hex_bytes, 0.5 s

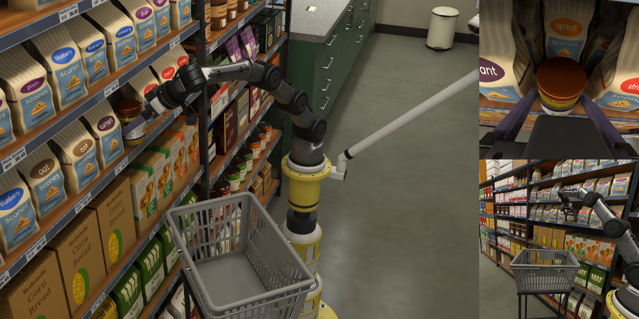R -277 685 1286, -71 66 26, 34 0 94, 80. Camera 1899, 0 53 85, 100 -1 0

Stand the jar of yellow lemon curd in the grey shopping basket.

8798068AE800800800800
